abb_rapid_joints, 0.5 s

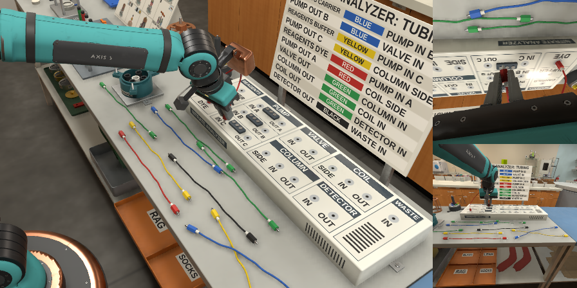R joints 22 -4 108 14 53 -35, 665 -197 137, 43 4 -90, -11 99 -1, 12. Camera 105 -848 769, 48 59 -65, 78 -63 0
MoveAbsJ [22.0,-3.9,108.5,14.4,53.4,-35.0], vmax, fine, tool0;
g_MoveTo 12.0;

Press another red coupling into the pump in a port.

MoveAbsJ [16.1,-3.6,110.2,8.2,33.1,-12.4], vmax, fine, tool0;
g_MoveTo 0.0;
